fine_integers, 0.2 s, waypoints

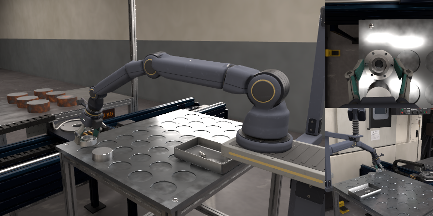R 801 86 49, 44 2 -90, 4 -100 0, 75. Camera -172 654 456, 67 -70 -25, -72 -69 -1
80102,8630,4933,-30523,-582,-6998,7478

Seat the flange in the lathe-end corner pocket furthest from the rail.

79143,8622,6080,-30585,-183,-7011,6519
